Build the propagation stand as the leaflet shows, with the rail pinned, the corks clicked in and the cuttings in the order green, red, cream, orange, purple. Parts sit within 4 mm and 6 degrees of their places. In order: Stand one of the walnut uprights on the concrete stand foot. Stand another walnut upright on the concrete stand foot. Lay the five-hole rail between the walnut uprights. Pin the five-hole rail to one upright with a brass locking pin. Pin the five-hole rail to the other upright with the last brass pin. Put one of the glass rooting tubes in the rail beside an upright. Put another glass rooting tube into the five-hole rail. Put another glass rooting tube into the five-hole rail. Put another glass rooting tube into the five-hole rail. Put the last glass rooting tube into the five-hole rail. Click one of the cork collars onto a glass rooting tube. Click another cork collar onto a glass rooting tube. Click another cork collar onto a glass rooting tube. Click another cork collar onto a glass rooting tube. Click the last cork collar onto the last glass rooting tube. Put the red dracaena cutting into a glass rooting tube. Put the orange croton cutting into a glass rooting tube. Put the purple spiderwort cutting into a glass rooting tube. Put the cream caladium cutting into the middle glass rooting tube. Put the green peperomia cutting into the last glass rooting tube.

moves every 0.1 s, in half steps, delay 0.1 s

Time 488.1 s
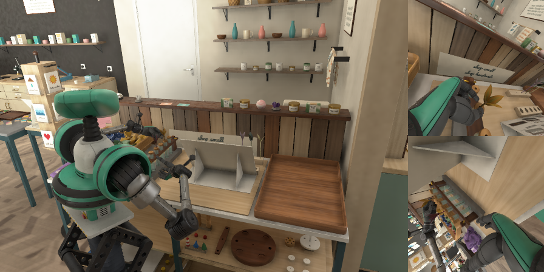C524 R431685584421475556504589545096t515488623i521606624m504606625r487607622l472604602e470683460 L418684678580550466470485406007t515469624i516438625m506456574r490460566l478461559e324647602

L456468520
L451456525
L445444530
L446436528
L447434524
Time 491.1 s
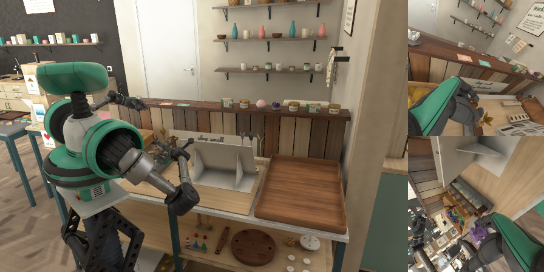C524 R431661584421475556504589545096t515488623i521606624m504606625r487607622l472604602e473654460 L396638688580550466470484406007t515469624i516438625m506456574r490460566l478461559e323618601

B497481475
B495468459
L513488484502500500500 B494460448
B493455442
B492455441
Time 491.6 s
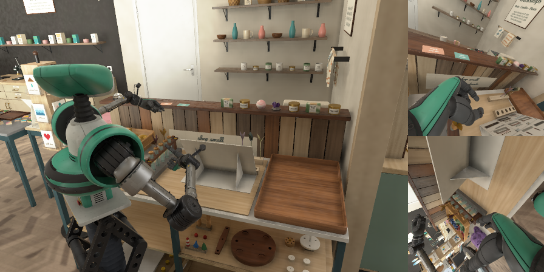C524 R455661560431475568511589544096t515488623i521606624m504606625r487607622l472604602e476654431 L437638668574550454455485412007t515469624i516438625m506456574r490460566l478461559e351618594

B493460448
B495470460
B497483476
B501493487
B508492483
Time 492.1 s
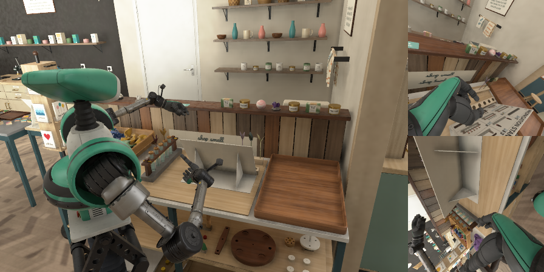C524 R470661538440475576517589542096t515488623i521606624m504606625r487607622l472604602e475654409 L466637648567550446445485418007t515469624i516438625m506456574r490460566l478461559e370618586

B515485467
B520478452
B524474443
B525472441
B523475445
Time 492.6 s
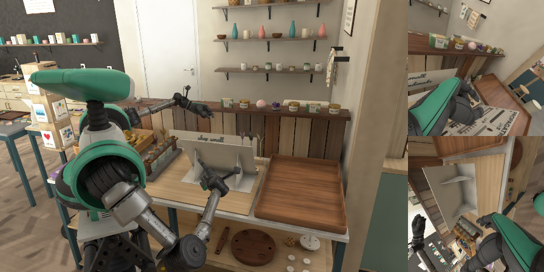C524 R499661518455475586524589538096t515488623i521606624m504606625r487607622l472604602e479654389 L515638627556550434431485430007t515469624i516438625m506456574r490460566l478461559e409618583

B518481456
B511489473
B506496488
B507501489
B514503480
